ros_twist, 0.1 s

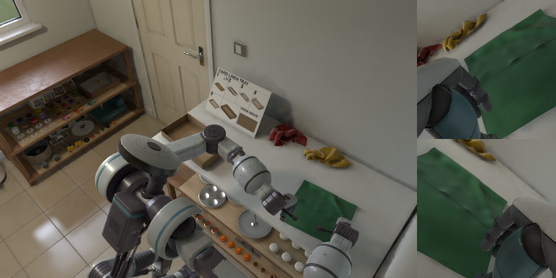R 638 -618 857, 0 0 -100, 98 21 0, 38, tips 21 29 153, 30 87 155, 6 87 155. L 585 -378 856, 0 0 -100, -99 -16 0, 37, tips 21 -29 153, 30 -86 154, 6 -87 155. Base. Camera -260 -816 2293, 47 53 -71, 71 -70 -6

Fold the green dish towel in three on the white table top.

right_twist: {linear: {x: 0.000, y: 0.000, z: 0.000}, angular: {x: 0.00, y: 0.00, z: 0.00}}
right_gripper: {position: 0.038}
right_thumb: {thumb_x: 0.000, thumb_y: 0.000, thumb_z: 0.000}
right_index: {index_x: 0.000, index_y: 0.000, index_z: 0.000}
right_middle: {middle_x: 0.000, middle_y: 0.000, middle_z: 0.000}
left_twist: {linear: {x: -0.003, y: 0.001, z: -0.003}, angular: {x: 0.00, y: 0.00, z: 0.00}}
left_gripper: {position: 0.037}
left_thumb: {thumb_x: 0.000, thumb_y: 0.000, thumb_z: 0.000}
left_index: {index_x: 0.000, index_y: 0.000, index_z: 0.000}
left_middle: {middle_x: 0.000, middle_y: 0.000, middle_z: 0.000}
cmd_vel: {linear: {x: 0.000, y: 0.000}, angular: {z: 0.00}}
